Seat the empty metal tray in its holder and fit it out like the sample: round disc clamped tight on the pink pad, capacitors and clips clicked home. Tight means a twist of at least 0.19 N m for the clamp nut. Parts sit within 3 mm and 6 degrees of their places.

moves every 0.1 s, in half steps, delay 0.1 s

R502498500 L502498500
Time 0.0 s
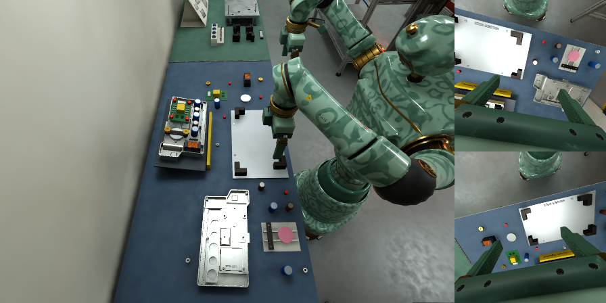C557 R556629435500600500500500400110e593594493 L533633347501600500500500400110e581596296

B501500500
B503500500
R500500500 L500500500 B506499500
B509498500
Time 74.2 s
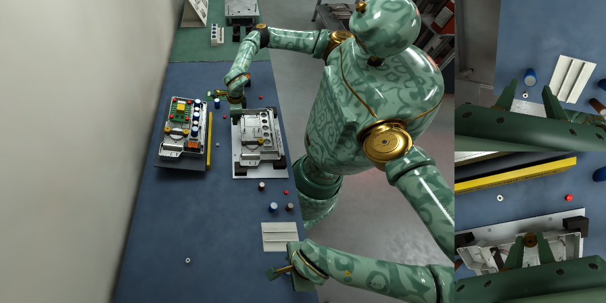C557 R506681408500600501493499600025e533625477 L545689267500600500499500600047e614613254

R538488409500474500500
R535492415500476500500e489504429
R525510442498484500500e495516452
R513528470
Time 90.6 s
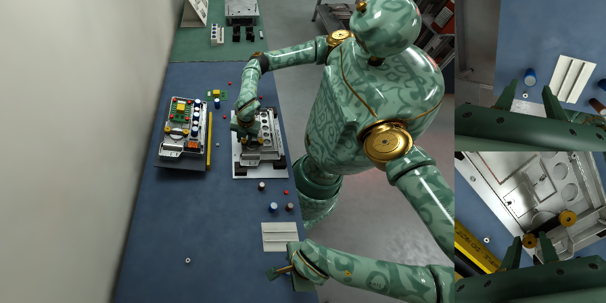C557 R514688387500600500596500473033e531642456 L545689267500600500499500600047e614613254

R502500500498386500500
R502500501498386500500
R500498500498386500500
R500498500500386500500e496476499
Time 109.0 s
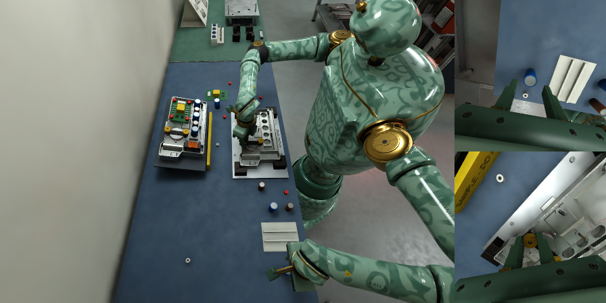C557 R514689387501600500557500582024e530632457 L545689267500600500499500600047e614613254

R502500501500554500490
R502500501502554500500
R502500501501554498500
R502500501501554498500
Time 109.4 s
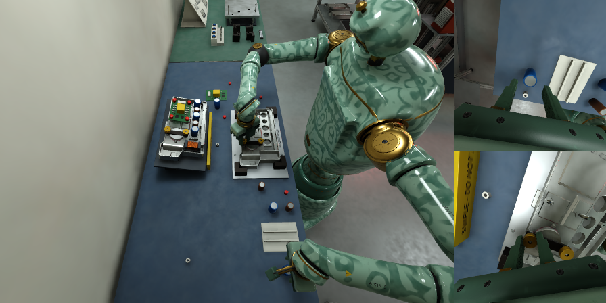C557 R514689387500600500585500552024e530635457 L545689267500600500499500600047e614613254

R502498501501554498500
R502500500500544500500
R502500500500530500500
R502498501500522500500
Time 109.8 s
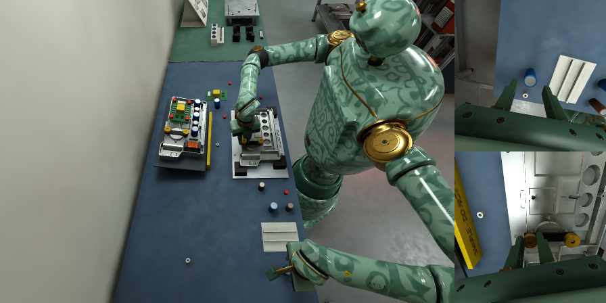C557 R514689387500600500598500518024e530637457 L545689267500600500499500600047e614613254

R502498500500518498500
R502498500500518498500
R502498500500520500500
R502498500500532500500
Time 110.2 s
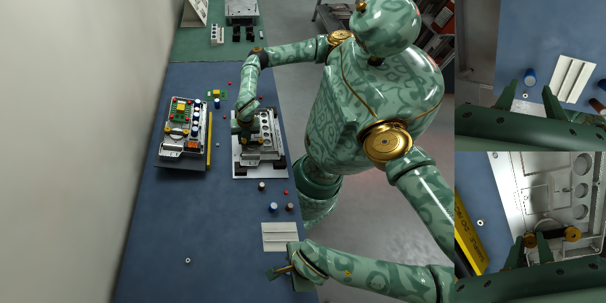C557 R514689387500600500600500503024e531638457 L545689267500600500499500600047e614613254

R502498500500548498500
R502498500500554498500
R502498501500554500500
R502498501500538500500e503518497
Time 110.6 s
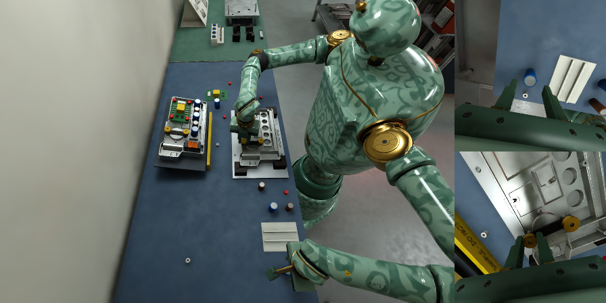C557 R514689387500600500596500472024e531641457 L545689267500600500499500600047e614613254

R502498500500484500500
hold
hold
hold
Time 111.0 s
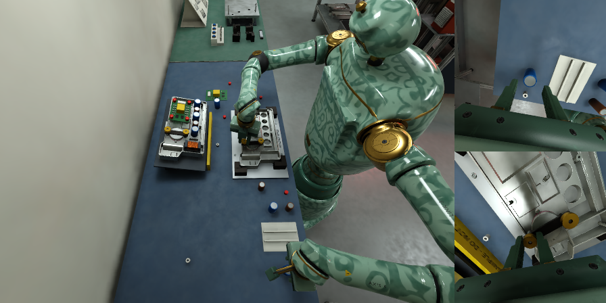C557 R514689387500600500595500469024e531642456 L545689267500600500499500600047e614613254

hold
R500498500500500498515
R500498500500500498509
hold
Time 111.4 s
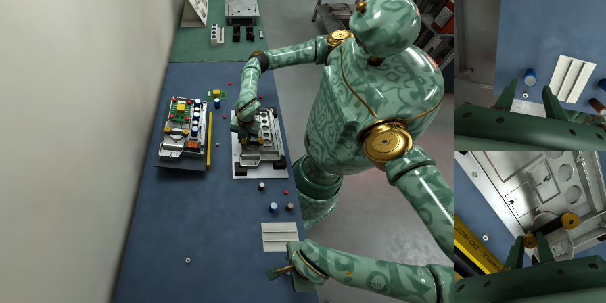C557 R514689387500600500595500470026e531642456 L545689267500600500499500600047e614613254

R502500501
hold
hold
hold
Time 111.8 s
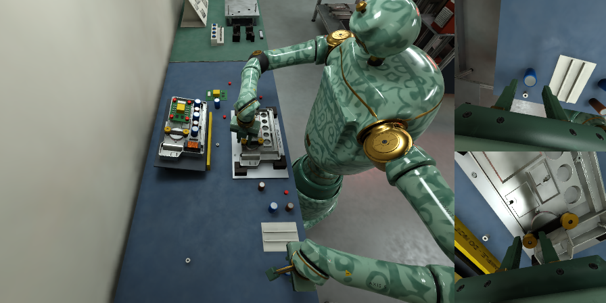C557 R514689387500600500595500469033e531642456 L545689267500600500499500600047e614613254

R508478500500498500504
R521460501500492500500
R543468500500454500500
R562488500498412500500
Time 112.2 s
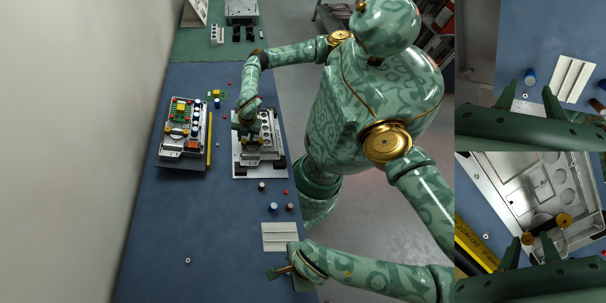C557 R516685387500600500596500472037e531639457 L545689267500600500499500600047e614613254

R566500501498394500500
R562506501500390500496
R543520500500390500500
R520532499498392499500
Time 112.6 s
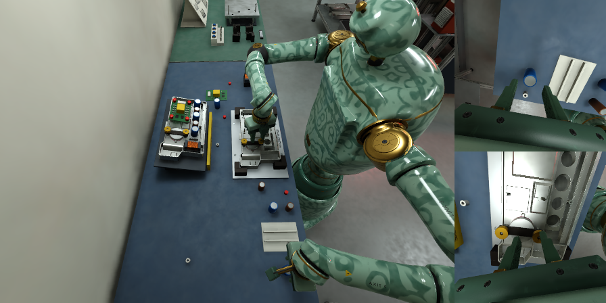C557 R528684387500600500594501535036e530635459 L545689267500600500499500600047e614613254

R504524501498392499500
R500506502500394500500
R500498502500396500500
R500498500498396500500
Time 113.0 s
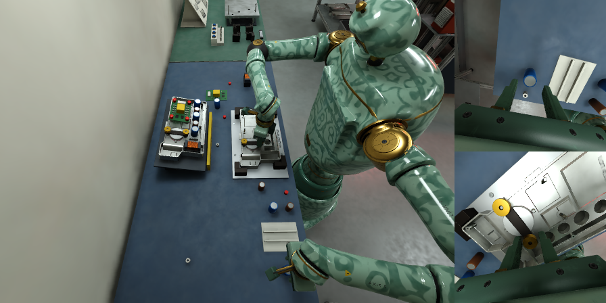C557 R532689387500600500528500596033e529630458 L545689267500600500499500600047e614613254

R500500500498396500500
R500500500498396500500
R500498500498396500500
R500498500498396500500
